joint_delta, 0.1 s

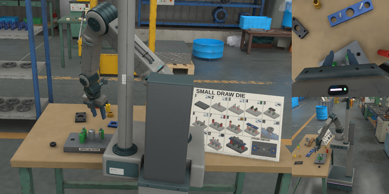R joints -86 41 -30 119 2 22 81, 331 364 132, 30 -10 -95, -33 -94 0, 43. Torso joints 615. Base. Camera -1068 -55 809, 92 13 -37, 15 -99 3

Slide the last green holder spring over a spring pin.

R616491528493490481419500 B500500500
